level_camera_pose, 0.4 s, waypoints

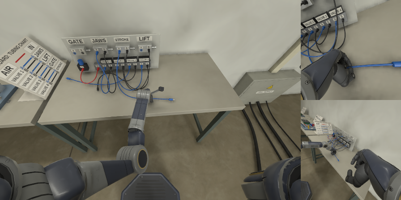R 472 242 272, -45 90 1, -51 -26 82, 10, tips 17 29 106, 18 64 108, 6 44 74, -10 40 66, -21 39 59. L 6 666 523, 29 95 9, 29 0 -96, 0, tips 17 -37 105, 19 -55 107, 6 -44 69, -10 -41 61, -21 -39 54. Base. Head 0 52. Camera 1512, 0 79 61, 100 0 0
R618560318455590501449474582010t500500500i500500500m500500500r500500500l500500500 L502667381529595509529500404000t500500500i500500500m500500500r500500500l500500500 B500500500 E500500

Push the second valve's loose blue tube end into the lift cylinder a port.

Rt499501499l500501499 L502666381529595509529500404011t500509501i499491501m500500505r500501504l500500505 E501500
